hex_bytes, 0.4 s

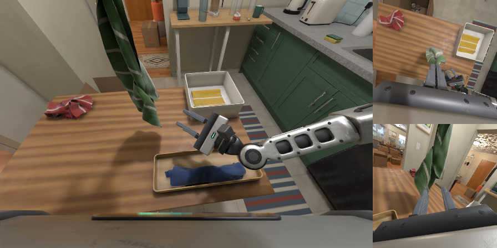R -8 304 238, -81 1 58, 48 -54 69, 32. L -141 7 289, -8 97 23, 99 5 14, 2. Base. Head 0 54. Camera 1339, 0 81 58, 100 0 0

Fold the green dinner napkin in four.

84B7B68AB65B8A376CAD77F880680183A7F370AFFF800800800800800
